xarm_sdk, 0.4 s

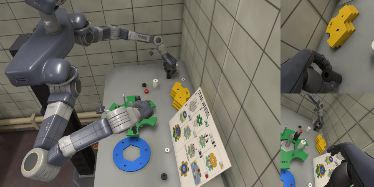R 370 -297 315, 10 19 -98, 46 86 21, 96, tips 15 -12 123, 24 106 124, 6 106 126, -10 40 66, -21 39 60. L 584 325 53, 0 0 -100, -70 71 0, 26, tips 15 -26 125, 24 -67 126, 6 -68 125, -10 -40 65, -21 -39 58. Base. Camera 390 -835 974, -2 72 -69, 100 -5 -7
right.set_servo_cartesian([369.7, -296.5, 315.2, 167.7, -0.1, 152.2])
right.set_gripper_position(850)
right.move_thumb(15.3, -12.2, 122.6)
right.move_index(24.0, 106.1, 124.1)
right.move_middle(6.0, 105.5, 125.7)
right.move_ring(-9.5, 40.0, 65.8)
right.move_little(-21.0, 38.9, 59.8)
left.set_servo_cartesian([583.9, 324.6, 53.2, 179.8, 0.0, -135.3])
left.set_gripper_position(234)
left.move_thumb(15.2, -25.6, 124.7)
left.move_index(23.8, -66.6, 125.7)
left.move_middle(6.3, -67.6, 125.2)
left.move_ring(-9.8, -40.2, 64.6)
left.move_little(-21.4, -39.1, 58.5)
base.move(0.0, 0.0, 0.0)

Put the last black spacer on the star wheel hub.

right.set_servo_cartesian([369.9, -296.6, 315.2, 167.6, -0.1, 152.2])
right.move_thumb(15.2, -12.2, 122.6)
right.move_index(23.9, 105.9, 123.9)
right.move_middle(6.0, 105.2, 125.9)
right.move_ring(-9.6, 40.0, 65.4)
right.move_little(-20.8, 38.9, 59.7)
left.set_servo_cartesian([583.8, 324.2, 55.1, 179.9, 0.0, -135.3])
left.set_gripper_position(92)
left.move_thumb(17.0, -48.6, 117.3)
left.move_index(21.9, -53.8, 121.4)
left.move_middle(5.8, -56.2, 120.8)
left.move_ring(-9.8, -40.1, 60.3)
left.move_little(-19.9, -39.1, 54.2)
base.move(-0.1, 0.1, 0.0)
